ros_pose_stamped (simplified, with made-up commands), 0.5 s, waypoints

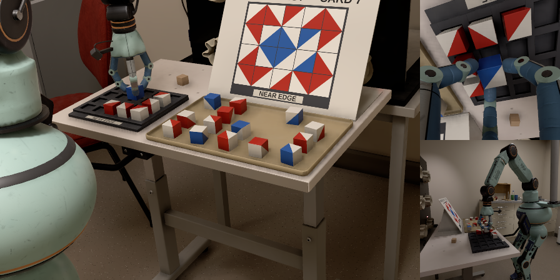R 464 168 797, 1 -1 -100, 71 70 0, 35, tips 0 -25 146, 22 13 146, -22 13 146. Base. Camera -538 -780 1312, 72 52 -45, 55 -83 -9
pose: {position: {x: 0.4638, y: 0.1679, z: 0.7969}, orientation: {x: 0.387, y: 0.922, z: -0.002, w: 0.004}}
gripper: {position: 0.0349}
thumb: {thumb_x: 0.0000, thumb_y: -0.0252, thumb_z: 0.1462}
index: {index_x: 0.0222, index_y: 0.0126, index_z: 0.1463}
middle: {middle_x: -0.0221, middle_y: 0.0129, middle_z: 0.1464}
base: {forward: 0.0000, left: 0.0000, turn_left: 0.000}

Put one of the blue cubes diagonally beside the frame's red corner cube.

pose: {position: {x: 0.4633, y: 0.1675, z: 0.7823}, orientation: {x: 0.387, y: 0.922, z: -0.003, w: 0.007}}
gripper: {position: 0.0198}
thumb: {thumb_x: 0.0000, thumb_y: -0.0214, thumb_z: 0.1449}
index: {index_x: 0.0168, index_y: 0.0101, index_z: 0.1440}
middle: {middle_x: -0.0180, middle_y: 0.0091, middle_z: 0.1444}
base: {forward: -0.0002, left: 0.0001, turn_left: 0.000}
